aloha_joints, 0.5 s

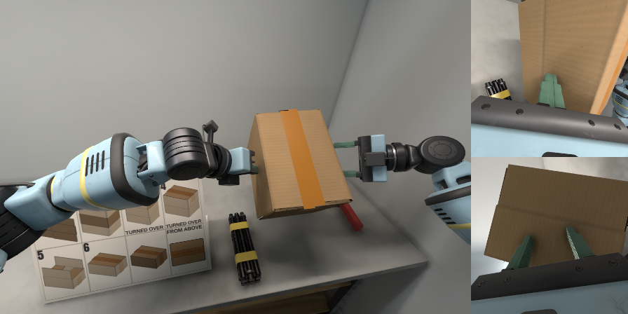R joints 68 47 -21 89 112 -68 68, 589 -250 1078, 34 90 -29, -55 -7 -84, 60. L joints 103 26 -73 108 56 -56 71, 557 -45 1068, 52 -63 -58, -40 -78 49, 0. Torso joints 432. Base. Head 0 34. Camera 188 0 1361, 83 0 -56, 0 -100 0
[1.795, 0.457, -1.278, 1.878, 0.971, -0.986, 1.236, 0.00, 1.182, 0.815, -0.373, 1.552, 1.963, -1.189, 1.184, 0.55, 0.432, 0.000, 0.000, 0.000, -0.001, 0.599]

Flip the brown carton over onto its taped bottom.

[1.784, 0.477, -1.273, 1.915, 0.986, -0.972, 1.218, 0.00, 1.027, 0.762, -0.237, 1.611, 2.044, -1.146, 0.866, 0.54, 0.432, 0.000, 0.000, 0.000, -0.002, 0.600]
